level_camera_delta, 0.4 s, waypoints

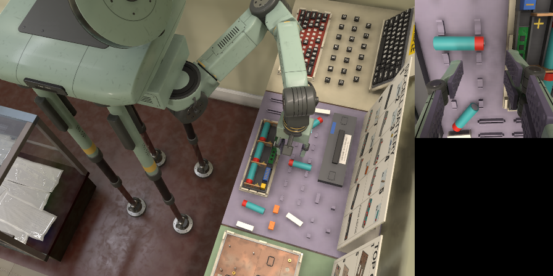R 101 1116 556, -1 100 0, -94 -2 35, 50. Camera 1991, -11 87 47, 99 12 0

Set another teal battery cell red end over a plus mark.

R523504475500500498524
